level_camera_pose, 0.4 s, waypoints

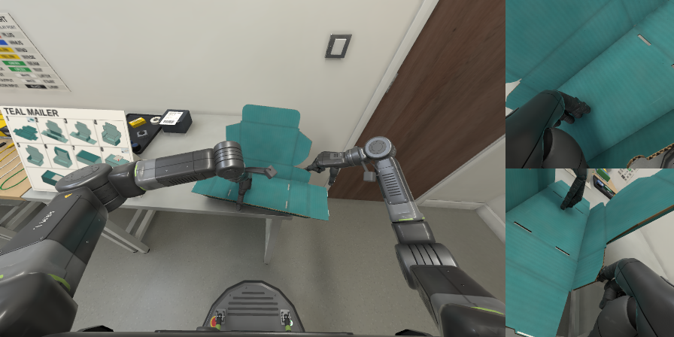R 247 513 414, -16 98 6, -92 -18 36, 71, tips 15 -12 123, 15 105 124, 6 43 74, -10 40 66, -21 39 60. L -31 501 323, -6 96 -27, -22 -28 -93, 96, tips 14 14 122, 21 -101 126, 4 -103 125, -12 -100 121, -28 -99 105. Base. Camera 1383, 0 74 67, 100 0 0
R562628354484598506408482536071t500500500i500500500m500500500r500500500l500500500 L492625331494596473478472407096t500500500i500500500m500500500r500500500l500500500 B500500500

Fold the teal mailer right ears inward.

R562628354483598506408482536071t501500500r500500499 L492627332494596473478472407084t501484504i500501501m500501501r500501500
